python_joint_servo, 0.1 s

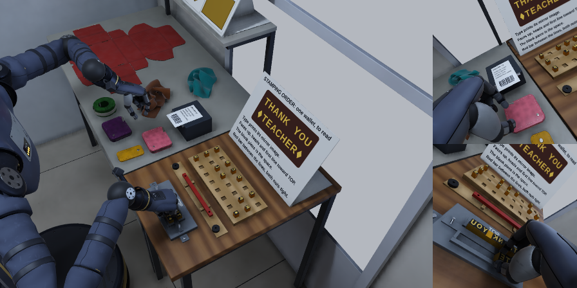R joints 31 70 -42 133 39 -68 52, 458 -262 40, 7 0 -100, 99 12 6, 3, tips 16 33 124, 16 58 125, 6 45 63, -10 42 56, -22 41 51. L joints 74 42 -68 129 50 -92 90, 483 92 142, 3 -24 -97, -99 -13 0, 11, tips 15 -28 124, 15 -65 125, 6 -44 74, -10 -40 66, -22 -39 59. Torso joints 629. Camera 346 -934 1061, 26 63 -73, 92 -38 0
right.servo_j([0.542, 1.217, -0.741, 2.321, 0.686, -1.191, 0.915])
right.gripper.move(0.003)
right.move_thumb(0.016, 0.033, 0.124)
right.move_index(0.016, 0.058, 0.125)
right.move_middle(0.006, 0.045, 0.063)
right.move_ring(-0.010, 0.042, 0.056)
right.move_little(-0.022, 0.041, 0.051)
left.servo_j([1.289, 0.739, -1.191, 2.245, 0.871, -1.609, 1.566])
left.gripper.move(0.011)
left.move_thumb(0.015, -0.028, 0.124)
left.move_index(0.015, -0.065, 0.125)
left.move_middle(0.006, -0.044, 0.074)
left.move_ring(-0.010, -0.040, 0.066)
left.move_little(-0.022, -0.039, 0.059)
torso.move(0.629)

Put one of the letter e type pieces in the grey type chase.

right.servo_j([0.541, 1.217, -0.741, 2.324, 0.684, -1.192, 0.917])
right.gripper.move(0.000)
right.move_thumb(0.016, 0.039, 0.122)
right.move_index(0.017, 0.052, 0.123)
right.move_ring(-0.011, 0.042, 0.056)
right.move_little(-0.021, 0.041, 0.052)
left.move_little(-0.021, -0.039, 0.060)
